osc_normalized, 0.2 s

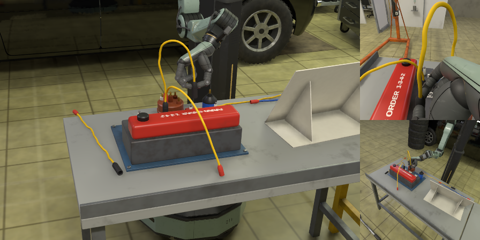R 417 459 194, 29 45 -85, 82 -57 -2, 5, tips 22 38 128, 24 70 131, 8 53 76, -13 51 67. Base. Camera 1418 1545 843, -58 -67 -46, -76 65 2

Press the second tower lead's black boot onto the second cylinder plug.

[0.033, -0.020, -0.072, 0.002, -0.031, 0.016, 1.00, 0.000, 0.000, 0.000, 0.000, 0.000, 0.000, 0.000, 0.000, 0.000, 0.000, 0.000, 0.000, 0.000, 0.000, 0.000]
